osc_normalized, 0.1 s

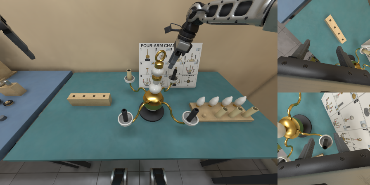R 579 -172 228, 4 24 -97, 97 -25 -2, 56. L 365 353 356, 20 8 -98, 64 -77 7, 76. Base. Head 0 46. Camera 121 0 477, 70 0 -72, 0 -100 0

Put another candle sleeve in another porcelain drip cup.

[-0.049, -0.148, -0.006, -0.029, 0.004, -0.019, -0.01, 0.000, 0.000, 0.000, 0.000, 0.000, 0.000, -0.38, 0.000, 0.000, 0.000, 0.000, 0.000]
